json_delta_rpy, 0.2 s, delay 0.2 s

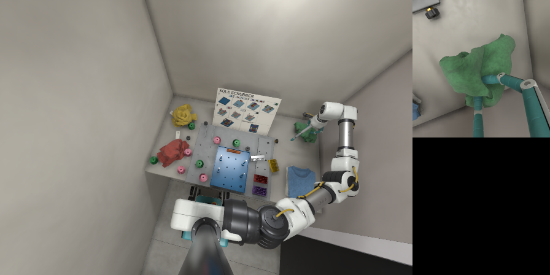R 624 -583 939, 12 -17 -98, 59 -78 21, 87, tips 0 -128 182, 10 1 199, -11 -1 198. Base. Camera 44 -2 1919, 40 7 -92, 16 -99 -1

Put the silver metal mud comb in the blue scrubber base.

{"arm": {"position": {"x": -6.0, "y": 1.0, "z": -25.4}, "rotation": {"roll": 0.1, "pitch": 1.0, "yaw": 1.9}, "grip": 0.41}}
